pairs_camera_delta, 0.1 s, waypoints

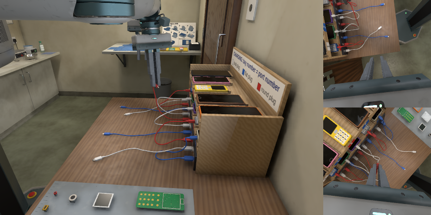R -23 -90 710, 8 95 30, -90 19 -39, 8. L -92 -240 938, -1 97 25, -100 -4 8, 24. Camera 416, 0 -89 -45

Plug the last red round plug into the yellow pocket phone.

R: position x=+17 y=+3 z=-3 rotation rx=-0.1 ry=-10.7 rz=-5.3 grip=-8 | L: position x=+0 y=+0 z=+0 rotation rx=+0.1 ry=+0.0 rz=+0.0
